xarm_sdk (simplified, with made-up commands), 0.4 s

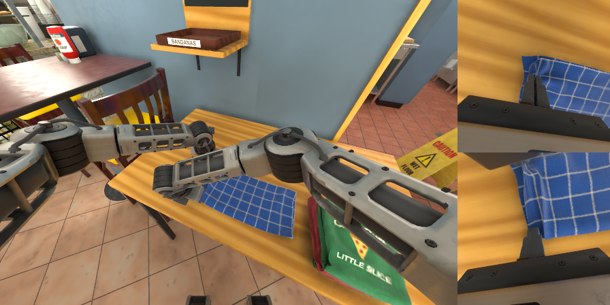R 408 117 16, 33 -16 -93, -39 -92 2, 0. L 513 64 42, 19 -10 -98, -39 -92 1, 2. Base. Head 0 45. Camera 121 0 522, 71 0 -71, 0 -100 0
right.set_servo_cartesian([407.9, 116.9, 16.5, 178.8, -21.5, -22.8])
right.set_gripper_position(0)
left.set_servo_cartesian([512.5, 63.6, 42.2, 179.3, -12.5, -23.0])
left.set_gripper_position(16)
base.move(0.0, 0.0, 0.0)
head.move(0.0, 45.0)

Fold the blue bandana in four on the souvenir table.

right.set_servo_cartesian([405.5, 118.0, 13.4, 178.7, -20.9, -22.7])
right.set_gripper_position(30)
left.set_servo_cartesian([508.6, 59.4, 31.2, 179.2, -12.9, -23.0])
left.set_gripper_position(35)
